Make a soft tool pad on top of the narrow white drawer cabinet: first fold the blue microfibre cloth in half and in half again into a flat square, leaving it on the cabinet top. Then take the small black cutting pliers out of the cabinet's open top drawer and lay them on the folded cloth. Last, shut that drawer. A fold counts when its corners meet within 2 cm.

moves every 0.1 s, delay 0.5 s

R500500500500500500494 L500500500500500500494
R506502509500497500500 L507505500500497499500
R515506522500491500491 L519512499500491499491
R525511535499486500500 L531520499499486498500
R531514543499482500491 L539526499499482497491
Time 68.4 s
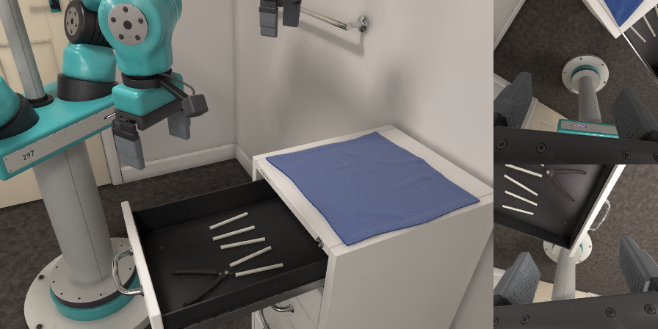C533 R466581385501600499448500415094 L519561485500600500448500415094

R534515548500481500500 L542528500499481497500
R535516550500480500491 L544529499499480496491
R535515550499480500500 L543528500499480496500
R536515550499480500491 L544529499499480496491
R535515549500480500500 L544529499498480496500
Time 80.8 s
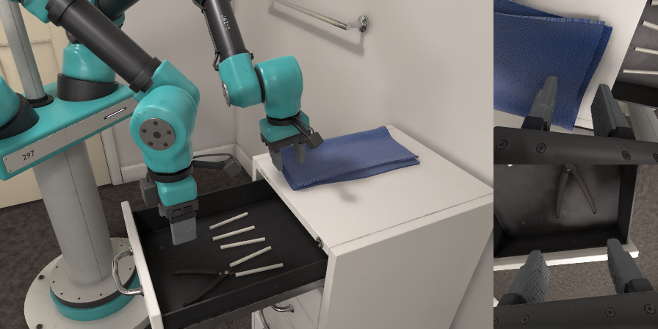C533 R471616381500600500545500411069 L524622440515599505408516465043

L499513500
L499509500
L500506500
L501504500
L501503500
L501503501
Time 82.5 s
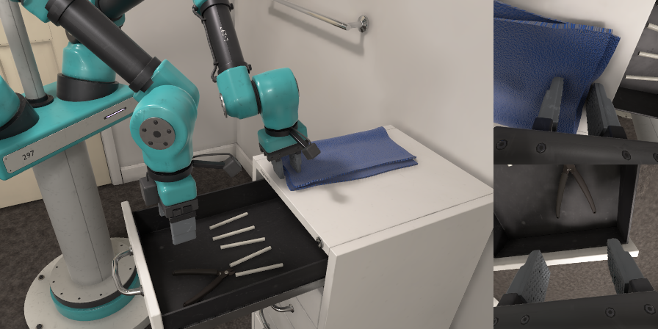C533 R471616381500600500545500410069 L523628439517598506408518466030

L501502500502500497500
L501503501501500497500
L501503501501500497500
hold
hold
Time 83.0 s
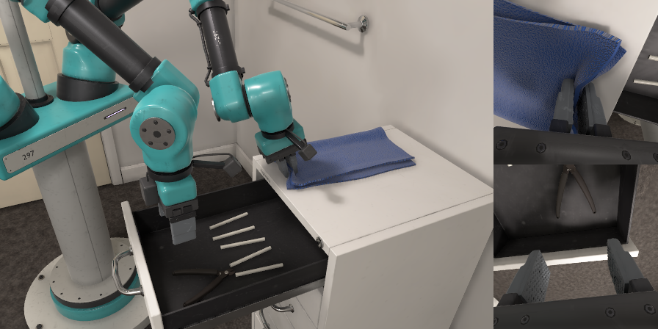C533 R471616381500600500545500410069 L524628440527596510410528467008

hold
L496491498499500503500
L491481496498500506500
L488473493498500507500
L486469491498499507500
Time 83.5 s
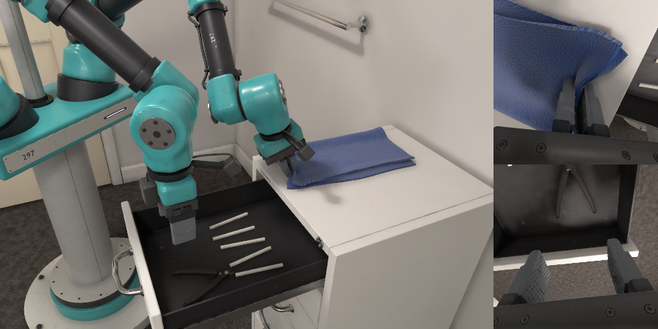C533 R471616381500600500545500410069 L525628440531594512412533467008

L484463489497498508500
L482462487497498509500
L482462487496497510500
L482463487496497510500
L485467489497498508500
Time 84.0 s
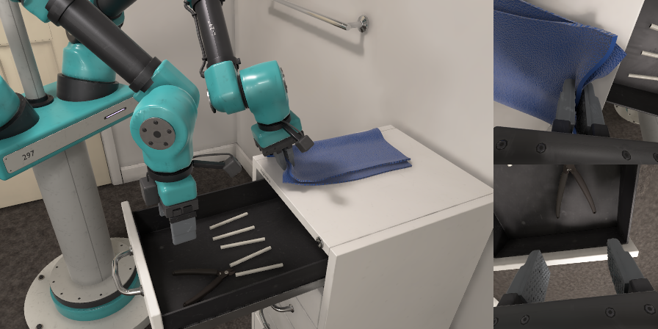C533 R471616381500600500545500410069 L522621438525596509410527466007

L487473490498499506500
L493486495499499504500
hold
hold
L500500500
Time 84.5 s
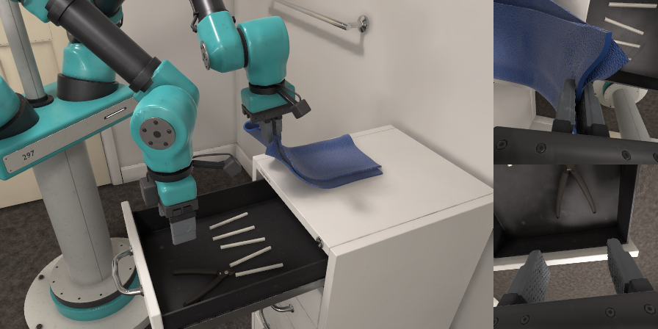C533 R471616381500600500545500410069 L512601431509600503408509461007

hold
hold
hold
hold
hold
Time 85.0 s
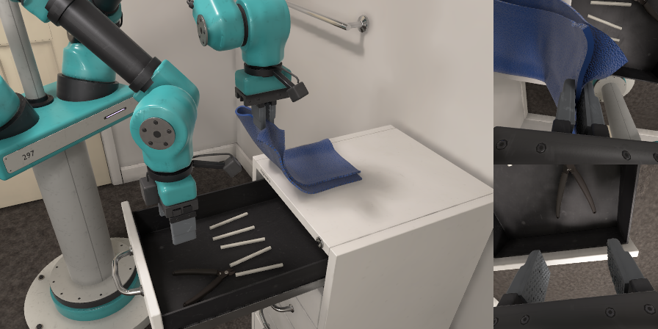C533 R471616381500600500545500410069 L509593429503600501409503460007

hold
L513501506499501502500
L526501513498501504500
L536504519498502506500
L538507519498503506500
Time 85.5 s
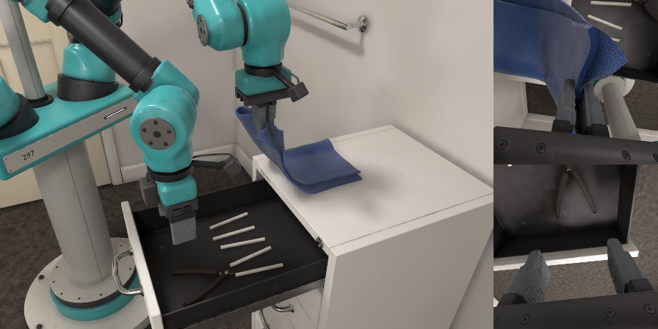C533 R471616381500600500545500410069 L509593429503600501409503460007

L541515519498501506500
L539520517498500505500
L538526515498500505500
L535527514498500505500
L531528512498500504500
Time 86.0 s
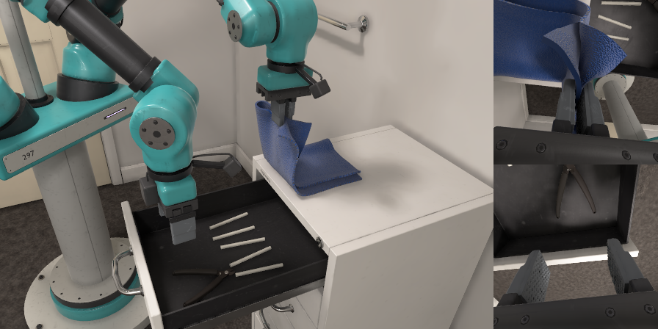C533 R471616381500600499545499410069 L523595436495600499407495462007

L527527510499500502500
L521528508
L516528506
L510524504
L506521502500500500515
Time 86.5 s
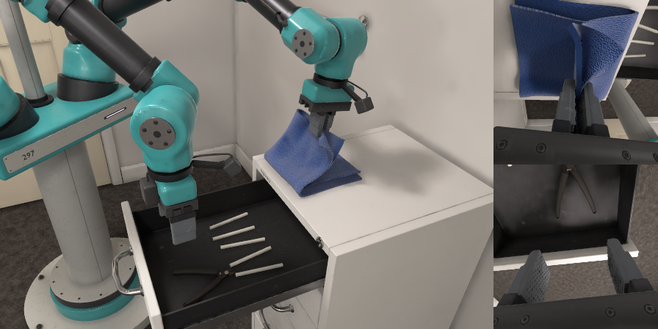C533 R471616381500600499545499410069 L540607444487599495408486463007

L503512501
hold
hold
L501499500500500500508
L507497502501500497500
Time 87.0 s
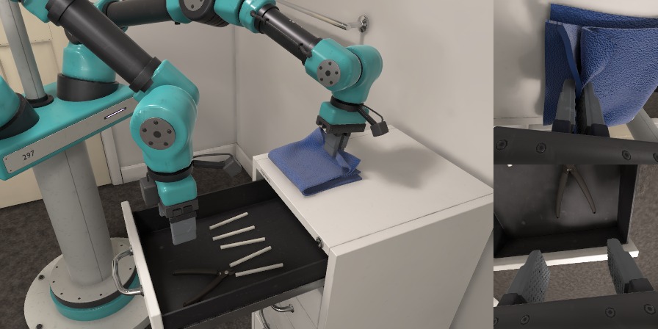C533 R471616381500600499545499410069 L550621448486599495408485463008

L514495505502500495500
L518496507502500495500
L518501507501500495500
L512507505501500497500
L504511502
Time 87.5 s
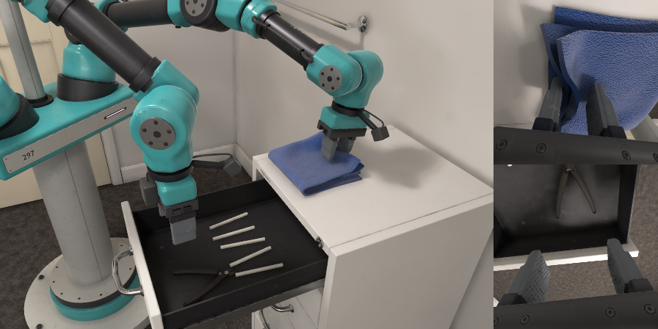C533 R471616381500600500545500410069 L551622448487599495408486463030

L499499502
L496483505
L491477511500500498500
L486481517501500497500
L480486523502500497500
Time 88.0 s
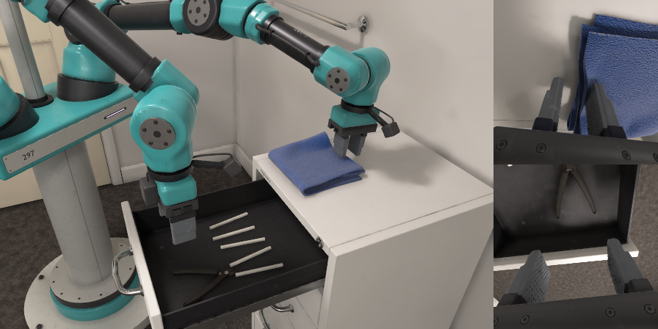C533 R471616381500600500545500410069 L558624451493600498408493463030

L478495525502500496500
L482507521
L489519512
L496525505500500500500
L499523501
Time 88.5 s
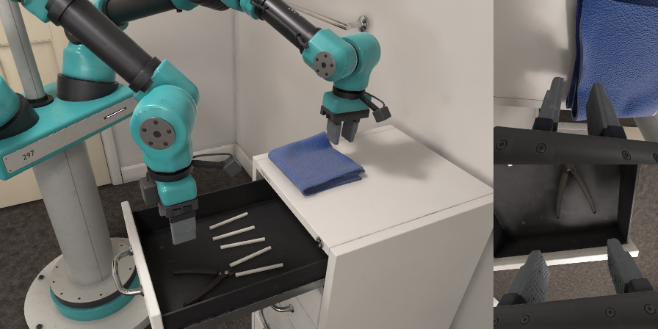C533 R471616381500600500545500410069 L552615458497600499407497463030

L500516500
hold
hold
hold
R512506505 L500491500501500500503
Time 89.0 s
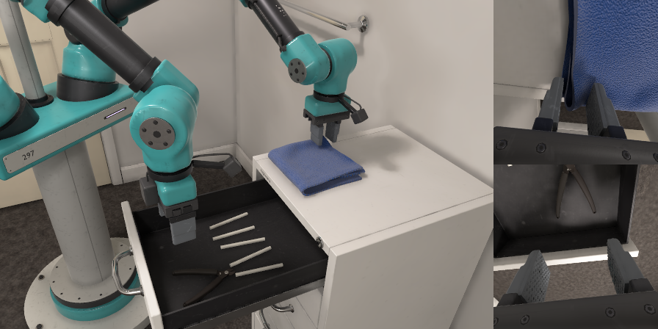C533 R471616381500600500545500410069 L547623464500600500407500463030

R523514509 L501479501501500500504
R522529510 L505468504
R516541506 L510462508
R510546504 L516460516
R506545503 L522462523499500499507
R503539502 L530466530499499498500
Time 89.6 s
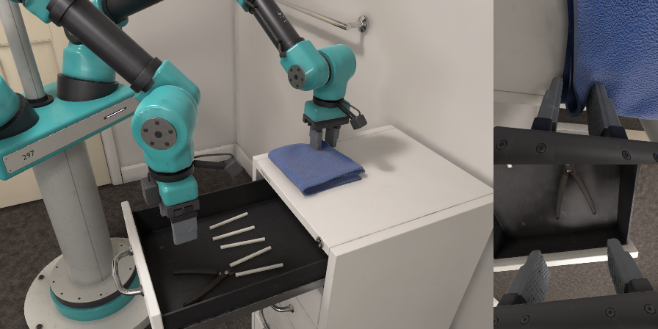C533 R475618382500600500545500410069 L547622464500600501407500463034

R502531501 L535472535499498497505
R501518501 L538473538499498496500
L537475538499499496504
L533479533499499497500
R500500500 L527483527499499497500
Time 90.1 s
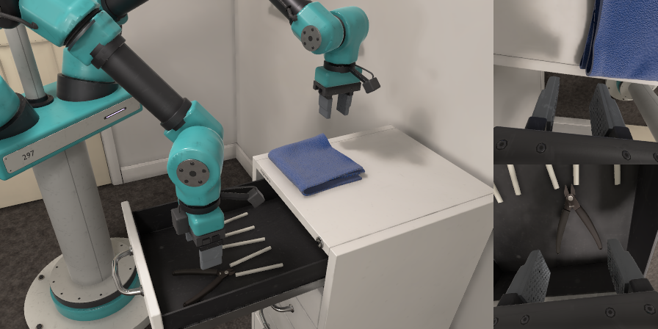C533 R481637385500600500545500410069 L553604471501600500407501463041

L516490516
hold
hold
hold
R507505503501501500500
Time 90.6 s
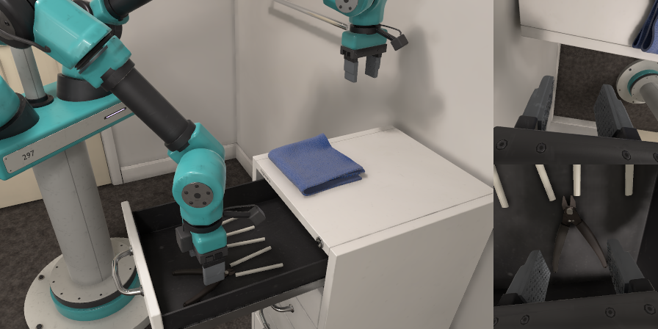C533 R482646386500600500545499410069 L572590490507600498409505460050

R513511506501502500500
R511516506
R506517503
R503517501
R501515501
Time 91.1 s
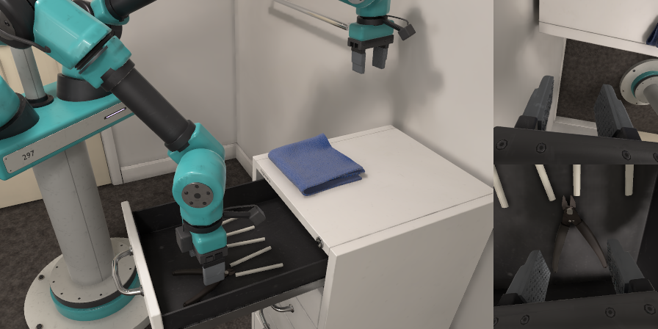C533 R482646386500600500544500410069 L576588495508600498409507460050

R500509500
hold
hold
R500500500500500500460
R500500500500500500460
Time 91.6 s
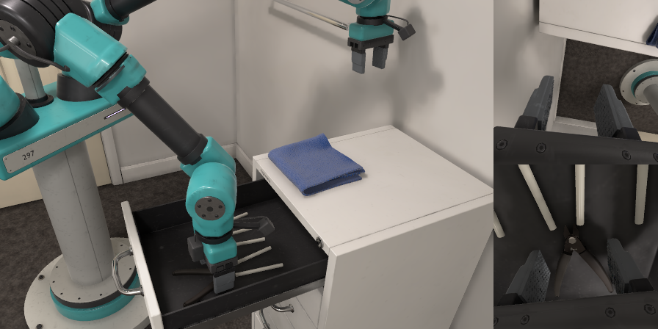C533 R486655388500600500543500410069 L576588494508600498409507460050

R500500500500500500460
hold
hold
hold
hold
hold
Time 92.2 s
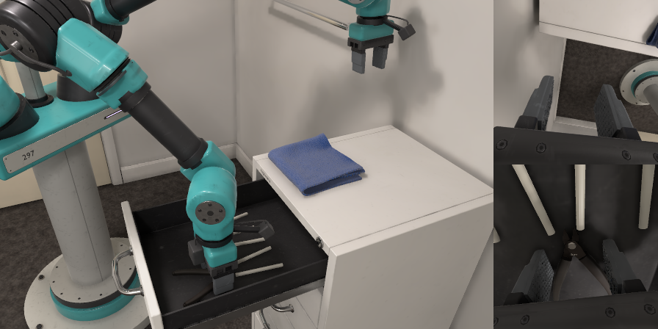C533 R486656388500600500543500410055 L576588494508600498409507460050

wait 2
R500487500
R500473500
R502462501
R504458504
R508455509
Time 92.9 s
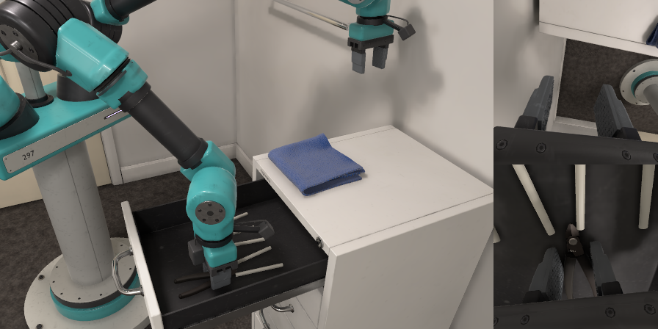C533 R486656388500600500543500410034 L576588494508600498409507460050

R512456513
R517455519
R521457522
R524460525
R525464527
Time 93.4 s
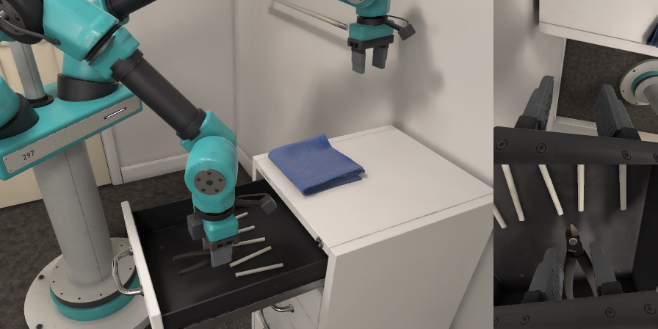C533 R488637390500600500543500410034 L576588494508600498409507460050

R525472528500496500500
R525481528499491499500
R527489530498487497500
R530493532498484496500
R532496534498482496500
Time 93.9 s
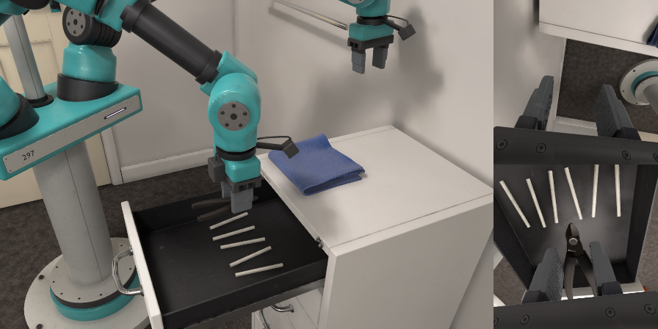C533 R497616401500600500543500410034 L576588494508600498409507460050

R534497537498482496500
R535498537498482496500
R534499537498483496500
R534498537498483496500
R534498537498483497500
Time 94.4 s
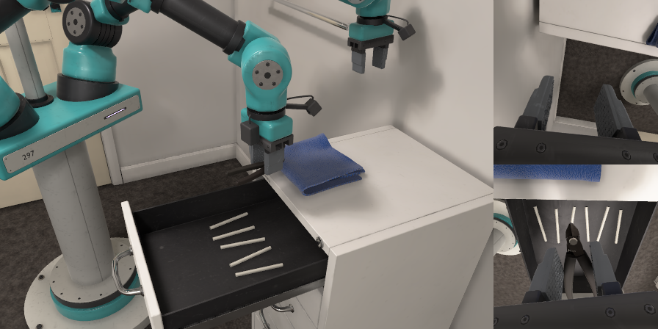C533 R514607419505600498564495423034 L576588494508600498409507460050

R532499534498483497500
R528501530498484496500
R522505525499488497500
R517512519499492498500
R510518510
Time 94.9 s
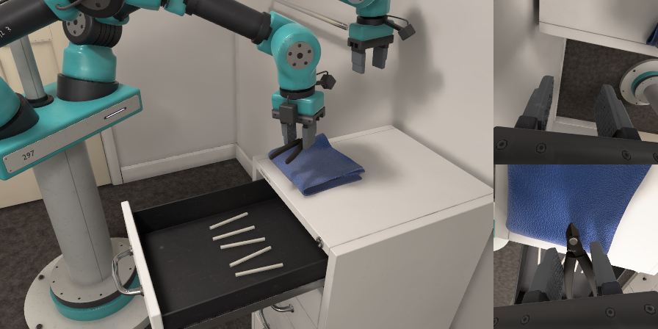C533 R530606438512599497583488446034 L576588494508600498409507460050

R503522504
R500515500
hold
hold
hold
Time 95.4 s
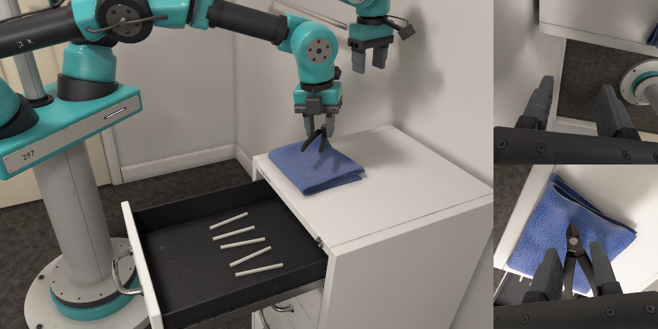C533 R543611453517599498593483467034 L576588495508600498409507460050

hold
R500506500
R500512500500499500500
R500515499
R500513500500500500518
R500509500
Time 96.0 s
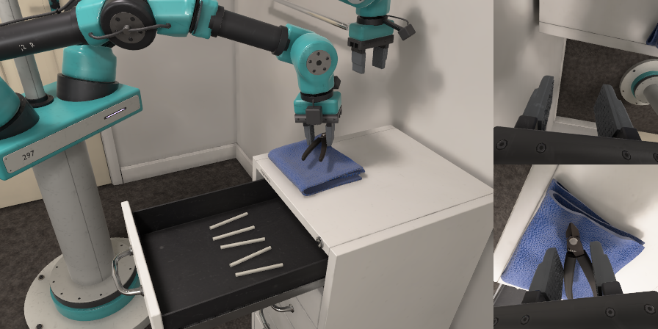C533 R543615453517598498593483466034 L576588494508600498409507460050

hold
hold
hold
hold
hold
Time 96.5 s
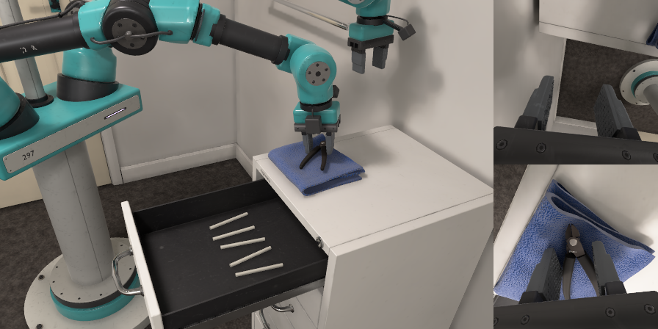C533 R543621453517599498593483467043 L576588494508600498409507460050

R499487500
R498475500500500500503
R493472496501501500500
R487478491502504501497
R482485486504513502500
R478495485507521503495
R472501482509524504500
